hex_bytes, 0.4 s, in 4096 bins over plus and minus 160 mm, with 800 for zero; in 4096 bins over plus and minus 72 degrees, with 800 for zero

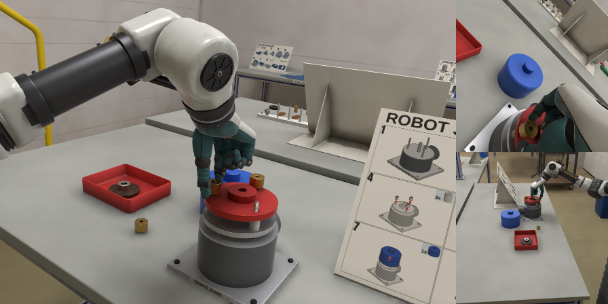R -6 236 520, 0 100 0, 37 0 93, 17, tips 15 24 124, 15 70 126, 6 43 74, -10 41 65, -21 39 59. Base. Camera 387, 3 33 94, 100 -8 0

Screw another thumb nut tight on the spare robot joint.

7FC80F8057FC7FC5ABD188008008008008008008008008008007F880E800800800800800800
